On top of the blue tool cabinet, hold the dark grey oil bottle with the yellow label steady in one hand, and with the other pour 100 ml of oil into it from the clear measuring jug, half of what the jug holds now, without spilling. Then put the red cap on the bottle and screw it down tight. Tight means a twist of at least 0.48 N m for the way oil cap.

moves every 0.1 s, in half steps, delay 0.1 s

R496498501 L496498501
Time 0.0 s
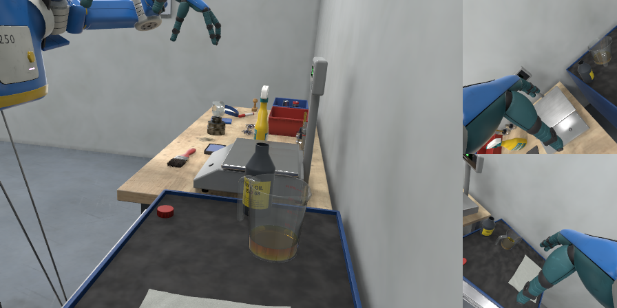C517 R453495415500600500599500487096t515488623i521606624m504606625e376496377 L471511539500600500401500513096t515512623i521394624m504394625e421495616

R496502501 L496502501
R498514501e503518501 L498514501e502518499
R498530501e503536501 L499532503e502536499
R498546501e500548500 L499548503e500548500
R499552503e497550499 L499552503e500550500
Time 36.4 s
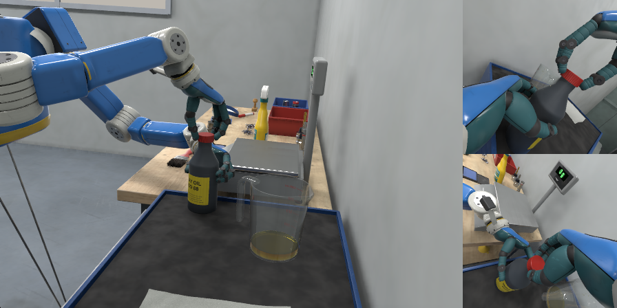C517 R485562476500600500587500549031t516524624i521570625m504570625e410529402 L486586476467520408406500534065t515493624i521414625m504413625e412584578

R498506501
R496504501
R498504501
R498502501
R498502501
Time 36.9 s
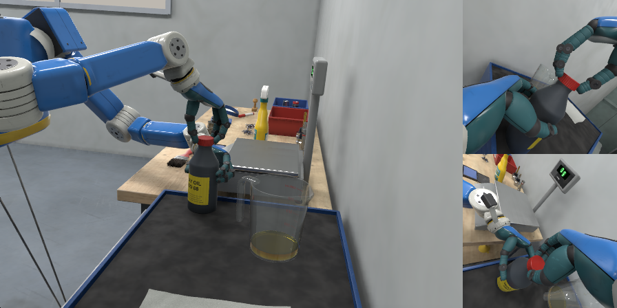C517 R485564476500600500587500550031t516524624i521570625m504570625e410531402 L486586476467520408406500534065t515493625i521414625m504412625e412584578

R497504499t501524493i499483496m501491497
R497506499t501523493i499484496m501492497
R498498501t501527491i499481494m501490496
R500498500t501528491i499480494
R500498500
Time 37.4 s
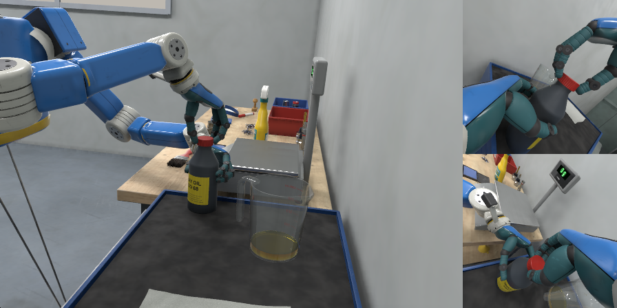C517 R485564476501600500587500549031t516524624i522570625m504570625e410531402 L485586476467520408406500534065t515493624i521414625m504412625e412584578

hold
Rt502529490i498481494m501490497
hold
R498498501500502500500t501526491i498483494m501491497
R498500501500518500500t500521494i499486496m501493498
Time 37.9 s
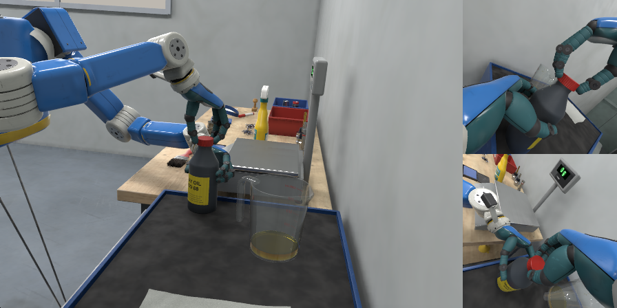C517 R485564476500600500587500549031t516524624i521569625m504570625e410531402 L485586476467520408406500534065t515493624i521414625m504412625e412584578

R500500500501540502500
R500500500501568502500t502522494
R500502500500590500500t503525493i499484496m500492498
R500502500497604499500t504528491i499482495m500490497
R500500500498608501500t504531490i499480494
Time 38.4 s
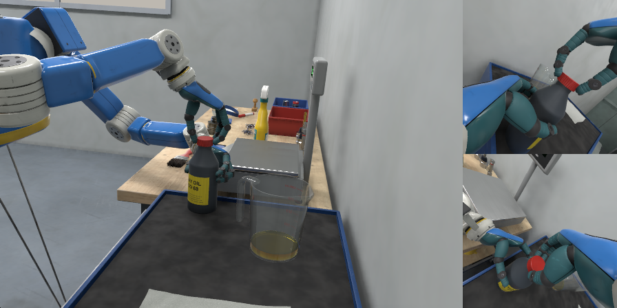C517 R485564476499600501599501510032t514523624i521569625m505570625e413529406 L485586476467520408406500534065t515492625i521414625m504412625e412584578

R500502500498608501500
R500502500500608500500t505531490
R499502498498606501500
R497504499498606501500
R497504499498606501500
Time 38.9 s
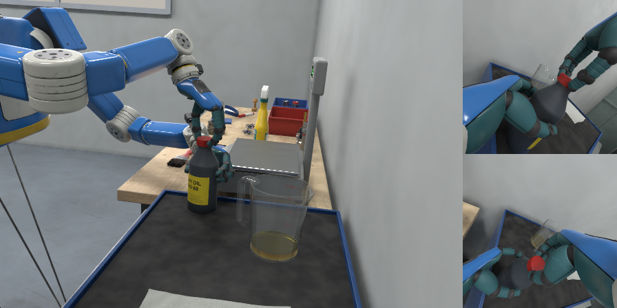C517 R486564476500600501568501427031t514524624i521569625m505570625e423528424 L485586476467520408406500534065t515492625i521414625m504412625e412584578

R497502497499606503500
R497500497499608503500
R497502497501608502500
R497502497500608500500
R494502496500606500500
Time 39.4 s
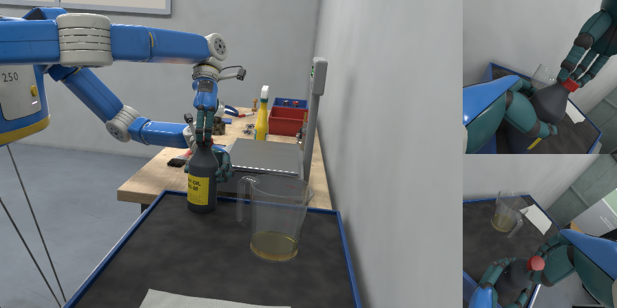C517 R486565476500600500484500401031t515524624i521569625m505570625e428511447 L485586477467520408406500534065t515493625i521414625m504413625e412584578

R494502500501592502500
R495500510504564500500
R500498504501532497500
R499500498
R498500494
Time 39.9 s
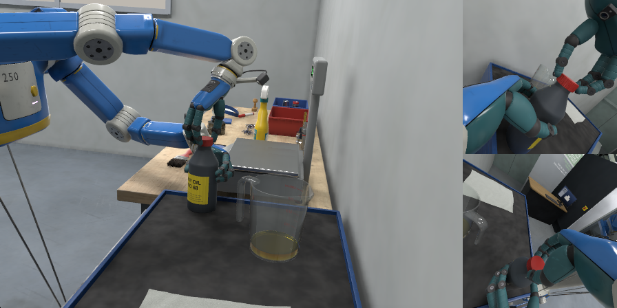C517 R486564476500600500427500432031t516524624i521569625m505570625e426510469 L485586477467520408406500534065t515493625i521414626m504413625e412584578

Rt503528491i499483495m500491497
Rt504531489i499481494m500490496
Rt503526492i499484495m500492497
Rt502515497i499491498m500495499
R494498496t500502500i500498500m500499500e498500507
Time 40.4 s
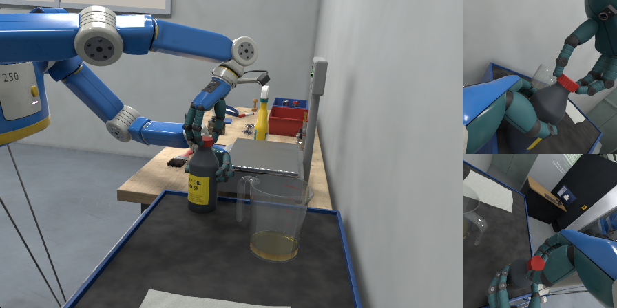C517 R486565476500600500427500432031t516524624i522569625m504570625e426510470 L486586477467520408406500534065t515493625i521414626m504413625e412584578

Rt500498500i500501500m500501500
R495496498t500497500i500503500m501504500
R495496498500492500500t500492500i500508500m501508500
R494498496500472500500t500483500i499518500m500517500
R493498494500446500500t500487500i499514500m500512500e492428467
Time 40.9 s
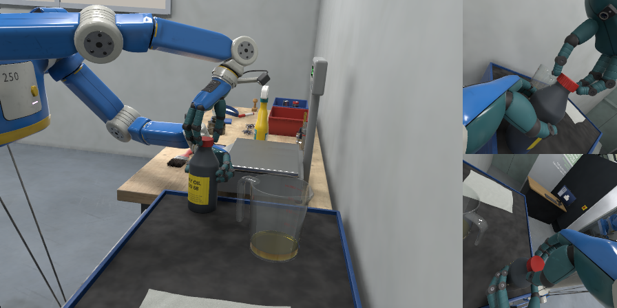C517 R486564476500600500428500431039t516519625i522573625m505574625e425508471 L486586477467520408406500534065t515493625i521414626m504413625e412584578

R494496496500420500500t500493500i500508500e487420449
R495496498502402499500i500500499m500501500
R496496500502394499500i500499500
R495498498502394499500
R495498498500394500500
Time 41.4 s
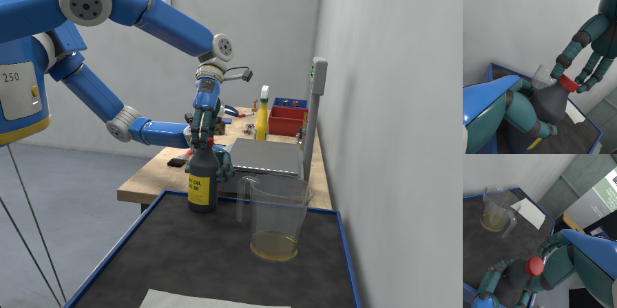C517 R486565475500600500487500401064t515507625i521586625m505586625e421488460 L486586477467520408406500534065t515493625i521414626m504413625e412584578

R495498498500394500500
R495498498500392500500
R495500498502394499500
R495500498502394499500e470476417
R497500497503394501500t500503500i500496500m500495500
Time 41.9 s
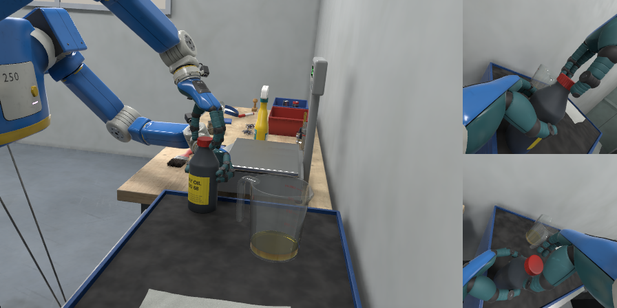C517 R485565475500600499572500430064t515507625i521586626m504586625e414474443 L486586477467520408406500534065t515493625i521414626m504413625e412584578

R497498497503394501500
R496500495502400499500i500496500m500495500e477516417
R498500494501418497500t500503500i500497500
R499498496502444499500t500503500
R499498498500472500500t500499500i500499500
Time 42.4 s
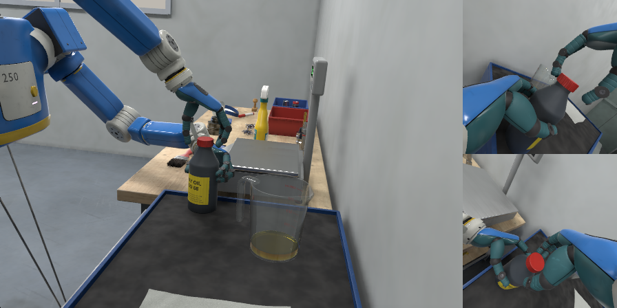C517 R485565475500600500600500509056t516510625i521581626m504581625e407474423 L486586477467520408406500534065t515493625i521414626m504413625e412585578

R500498500500490500500t500505499i500495499m500497499
Rt500501500i500499500m500499500
Rt500508499i500495499m500497499
Rt499505500i500496500m500496500
hold
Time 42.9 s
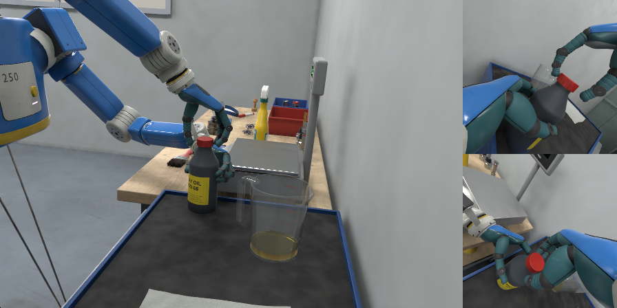C517 R485565475500600500598500522049t516514625i521578625m505579625e407476420 L486586476467520408406500534065t515493625i521414626m504413625e412584578

Rt500504500i500496501m500496501
Rt500504500i500501500m500496500
Rt500504500m500496500
Rt500504500m500495500
Rt500504500m500496500
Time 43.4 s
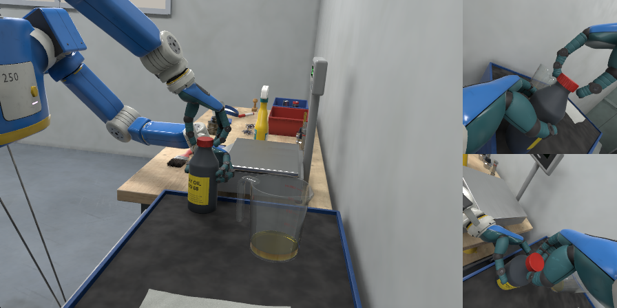C517 R485565475500600500598500522038t515521624i521575625m505572625e407476420 L486586476467520408406500534065t515493625i521414626m504413625e412585578

Rt500504500m500499500
Rt500501500m500501500
Rt501509498i500494499m500496499
Rt501516495i500489498m500493498
Rt502521494i500486498m500491498
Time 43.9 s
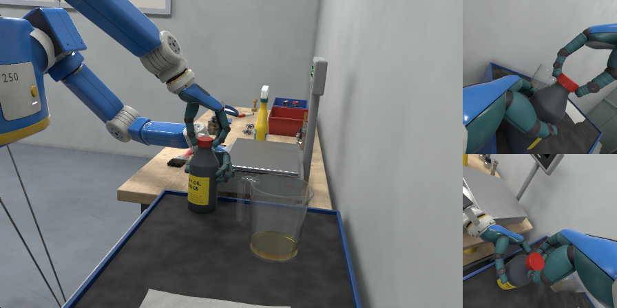C517 R485565475500600500598500522034t515525624i521575625m505571625e407476420 L486586476467520408406500534065t515493625i521414626m504413625e412585578

hold
Ri499487497m500492497
Rt502520494i499487497
hold
Rm500493498
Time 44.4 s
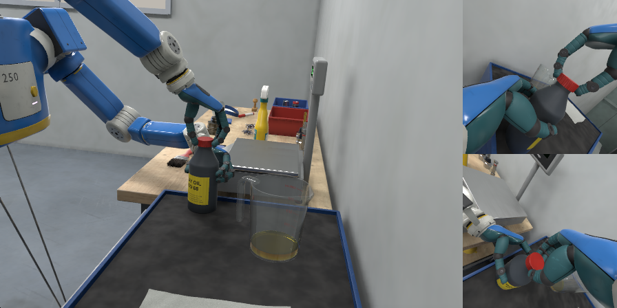C517 R485565475500600500598500522030t515526624i521573625m504569625e407476420 L486586476467520408406500534065t515493625i521414626m504413625e412584578

hold
hold
R496498501
hold
hold
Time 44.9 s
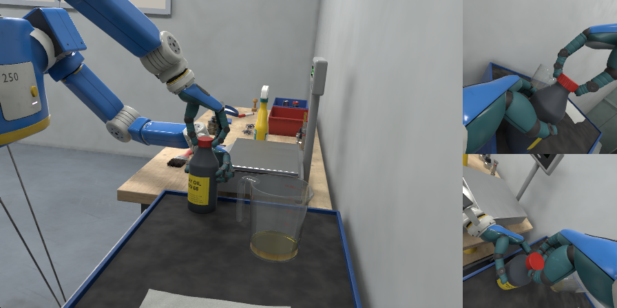C517 R485565475500600500598500522030t515526624i521573625m504569625e407476420 L486586476467520408406500534065t515493625i521414626m504413625e412584578

R496498501500512500500
R494500502501542502500
R494500502501570502500
R494500502500582500500t503523493i499485497m501491497
R495502504497584499500t504526491i499483496m501490497
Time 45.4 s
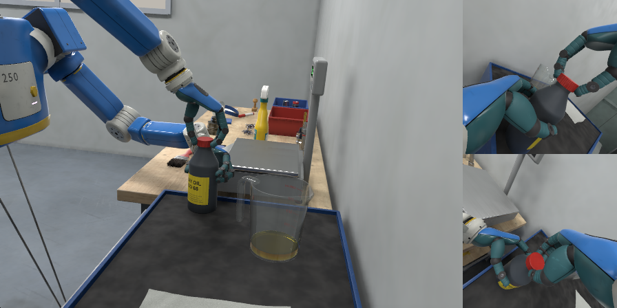C517 R484565475499600501600501498030t515526624i521573625m504569625e408474425 L485586476466520408406500534065t515493625i521414626m504413625e412584578

R496500501498586501500t504529489i499481495m501489496
R496500501498586501500
R496500501500586500500t503528490
R497500503500584500500
R497500503500584500500
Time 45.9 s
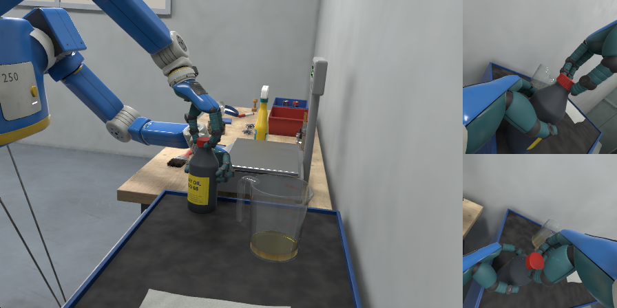C517 R484566476500600500573500432029t515527624i521573625m504568625e414474442 L485586476466520408406500534065t515493625i521414626m504413625e412584578

R498500501498576501500
R498502501498556501500
R497502499500538500500
R497502499500530500500
R497502497501530502500t507528490
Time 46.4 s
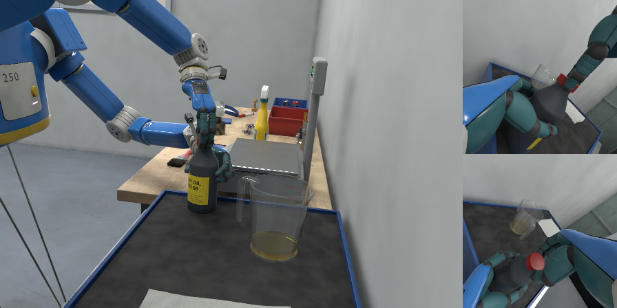C517 R484566476500600500526500403029t512527624i521573625m505569625e419481453 L485586477466520408406500534064t515493625i521414626m504413626e412584578

R497500499501530502500
R497500499500526500500t510528490
R497502499500520500500
R497502499500514500500
R496500500501512502500t512529490
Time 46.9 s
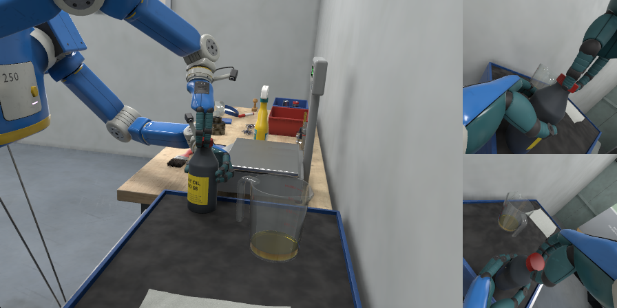C517 R484566477500600500504500400029t510527623i522572625m505569625e421485457 L485586477466520408406500535064t515493625i521414626m504413626e412584578

R497500497500510500500
R497502499500510500500
R499500498502510499500t513528490
R499500498502512499500
R499500496500512500500
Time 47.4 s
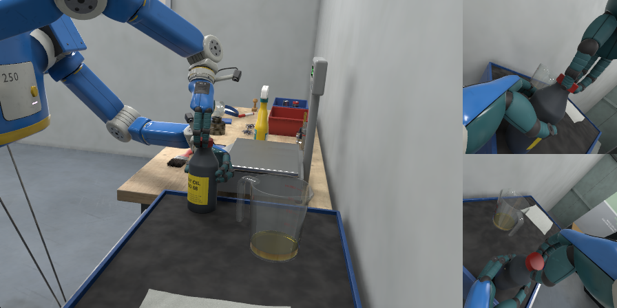C517 R484566477500600500496500400028t511527623i522572625m505568625e421487458 L485586477466520408406500535064t515493625i521414626m504413626e412584578

R499500498500512500500t514529489m500491497
R499500498500510500500
R499500498500510500500
R499502496500514500500t515528489i498481495
R500500496500522500500
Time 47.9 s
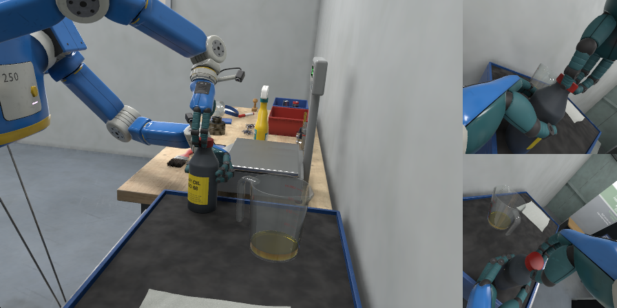C517 R484566477500600500488500401027t511528623i522573625m504567624e422489459 L485586477466520408406500535064t515492624i521414626m504413626e412584578

R500500496500526500500
R500500496502522499500t517528489
R500500496502514499500
R497498497500498500500 L497496499500500500500
hold
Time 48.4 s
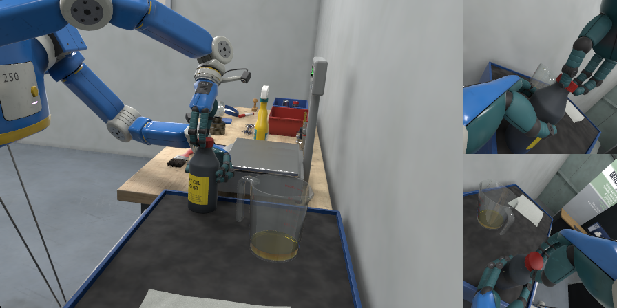C517 R484566477500600500473500404026t511528623i523572625m504566624e423492460 L486586477465520408406500535064t515492624i521414626m504412626e413584578

Rt518528489i497480495m500493498
Lt504467494i500522498m499512498
L497498499
hold
R499498496500508500500
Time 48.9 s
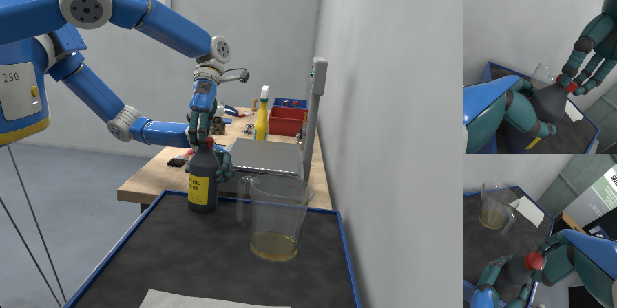C517 R484566477500600500477500403026t513528623i523573625m504565624e423491460 L485586477464520409407500537064t515491624i521414626m503412626e413584578

R499498496500512500500
R500500496500512500500t512525490i498479494 Lt501469495i500525497m500513498
R500500496500512500500
hold
R502500495499506498500t510525490i500477493m500497499
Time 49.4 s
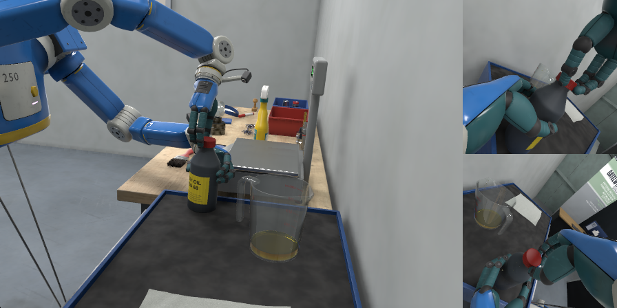C517 R484566477499600500470500405020t518532623i520573625m504559622e423493461 L486586476465519409407499536064t518490624i521412626m503412626e413584578

Rt506524491m500496499 Lt497470494m501513498
Rt506523491
hold
Rt505522491 Lt495470495m501514498
hold
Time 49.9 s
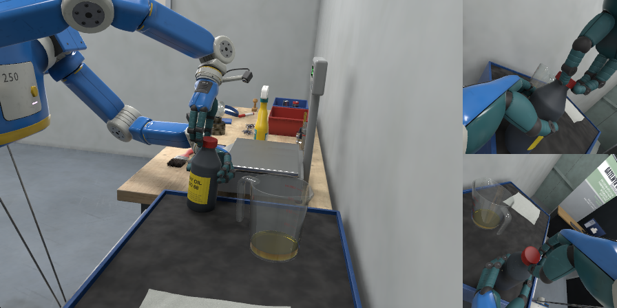C517 R484565478500600500468500405014t520534623i519571625m504555621e423493462 L486586476465520408407499536064t519490624i521412626m503411626e413584578

R502500493500504500500
R502500493500512500500 Lt494470494
R502500495500520500500
R502502495499524498500
R502502495499520498500t505522491i501478493 L496498501
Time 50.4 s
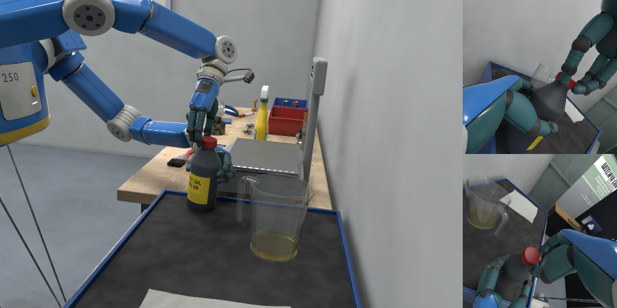C517 R484565478499600500462500408014t519534623i519571625m504555621e424495462 L486585476465520408407499535064t518490624i521412626m503411626e413584578

R502500493500512500500
Lt494470494i501526497
hold
hold
R500500496499508498500
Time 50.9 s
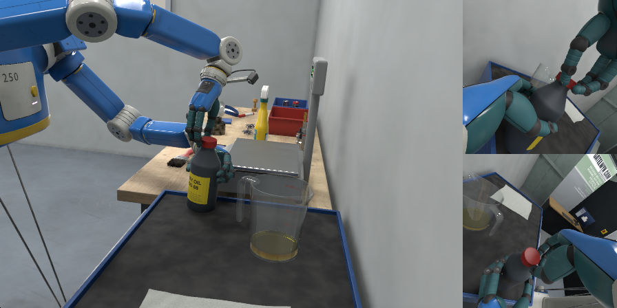C517 R484565478499600500453500412014t516534622i521571625m504555621e424498463 L486585476465520408407498535064t518490624i521412626m503412626e413584578

R502500495499518498500 Lt493470494m501514498
R502500495500524500500
R502500493500522500500
R502500493499514498500
hold
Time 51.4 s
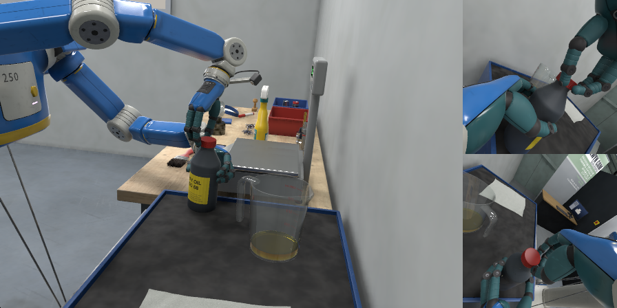C517 R484566478499600500442499419013t514535622i522571625m504555621e425501465 L486585476465519408407498536064t516490624i521412626m504412626e413584578

hold
R502500493500510500500t512521492i498477493
R502500493500518500500
R502500493500524500500t505525490i499478494m500498500
R502500493499522498500
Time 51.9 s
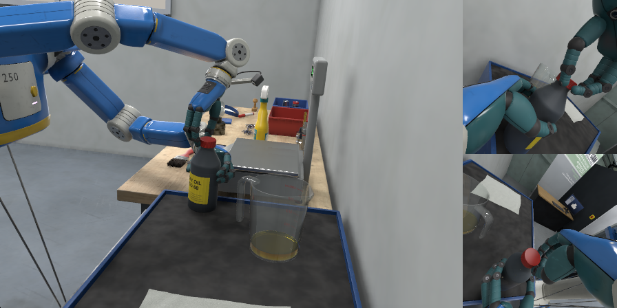C517 R484566478499600500436500423011t514536622i520568625m504555621e426504466 L486585476465519408407498536064t516490624i521412626m504411626e413584578

R501500491499516498500
Rt507520491i500480494m500498500
hold
hold
Rt507520491i499479493m500497499 Lt493470494m502514497
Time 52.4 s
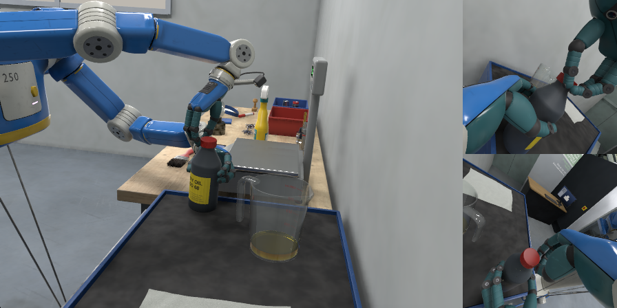C517 R484566478499600500427499431003t511542621i521567625m504553622e426508468 L486585476465519408406498535064t516490624i521412626m504411626e413584578

hold
hold
R495498498500500500500
Rt508521491m500496499
hold
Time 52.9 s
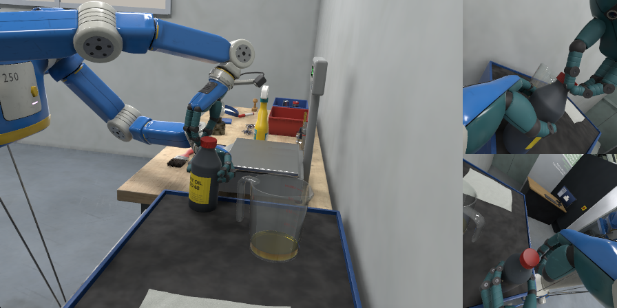C517 R484566478499600499427499431000t510544620i521564625m504553622e426508468 L486585476465519408406498535064t515490624i522412626m505411625e413584578

Ri499485495
Ri499486495m501492497
Ri499485495
R502496493t506510496i500489496m501496498
R505496492501498497500t504491503i501504500m500509501
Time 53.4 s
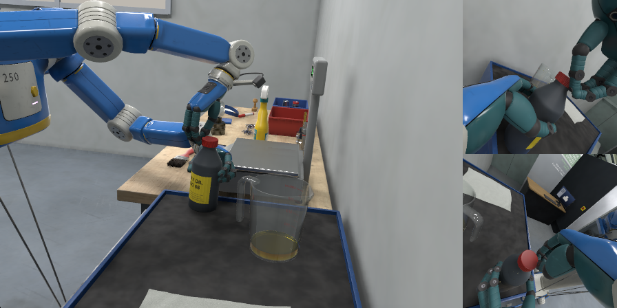C517 R483566478498600499427498431000t512549619i520558624m504555624e426508468 L486586477465519408406498535064t515490624i522412626m505411625e413584578

R505496492t502470506i501521502m500519502
Rt501462505i500521502m500524502
Rt503459504i500523501m500518501
Rt507462500i500512500m500514500
Rt506484499m500508499 Lt503469495i498522498m499513499
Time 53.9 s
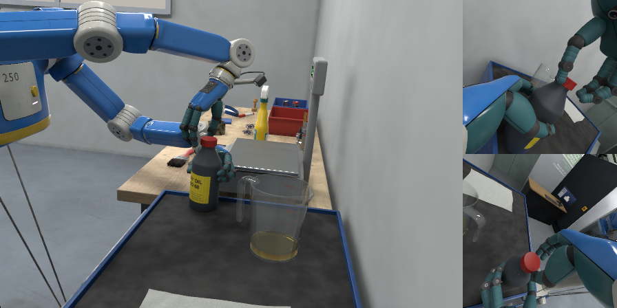C517 R484565478499600499428499431047t511517624i521580626m504578626e426508468 L486586477465519408407498536063t509491624i523414625m506412625e413584578

Rt503499500i500501500
R499496492500492500500t501507501 Lt506468495i498520498
R505494485500480500500
R506492483502468499500
R502494489502460499500 Lt506468495i499521498
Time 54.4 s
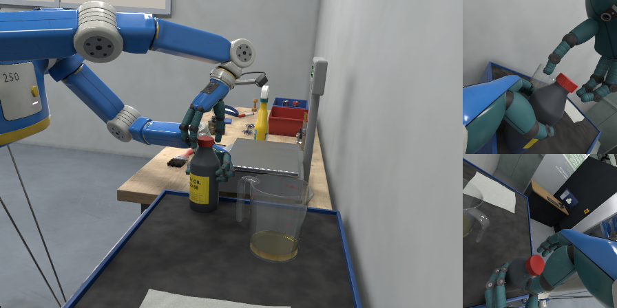C517 R486565476499600499432499427065t515506625i521586626m504586625e426508468 L486586477465520408406499535063t510491624i522415625m505412625e413584578

R496494495499448498500t500501500e490440478
R495496498499432498500
R495496498500420500500 Lt506467495
R496496500502416499500
R496496500502418499500 Lt507467495i498521498
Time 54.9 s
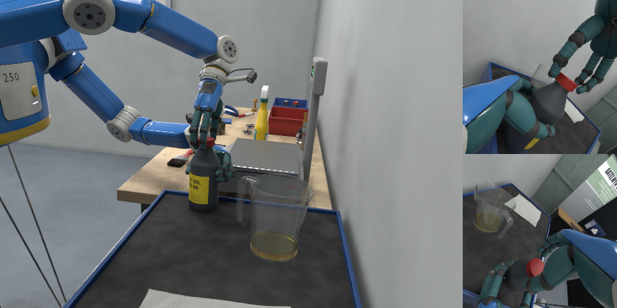C517 R486565475500600499476499403063t515508625i521586626m504586625e423492461 L486586477465520408406500535063t511492624i522415626m505413625e412584578

R497496497500418500500
R497496497500424500500e477456462
R496496500500438500500
R496496500500458500500
hold
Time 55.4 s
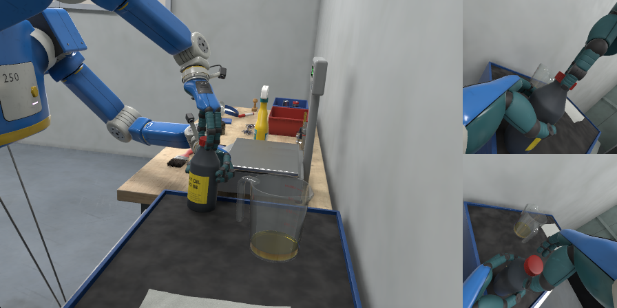C517 R486565475500600499540500409063t515508625i521586626m504586625e417479451 L486586477465520408406500535063t514492624i521414625m504413625e412584578

Lt505467494
R497498499502500499500
hold
hold
hold
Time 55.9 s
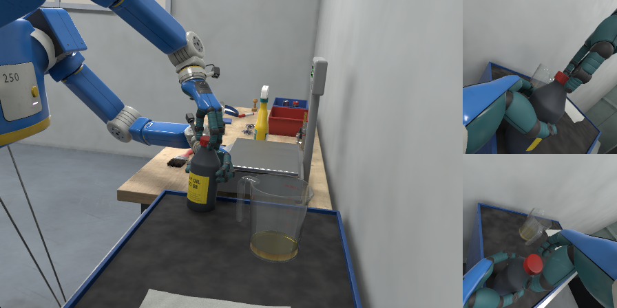C517 R486565475500600500548500413063t515508625i521586626m504586625e417478449 L486586477465520408406500535063t515492624i521414625m504414625e412584578

hold
hold
hold
R497496497
hold
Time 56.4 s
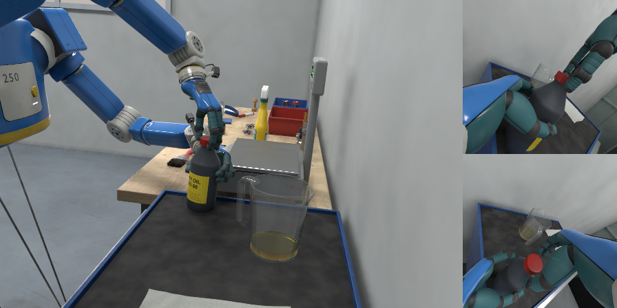C517 R486565475500600500548500412063t515508625i521586626m504586625e417478449 L486586477465520408406500535063t515492624i521414625m504414625e412584578

hold
R497498499
R498498501t500504500i500497500m500495500
R500498506 L502496499500500494500
R502500510i500497500m500495500 L506496498499500487500
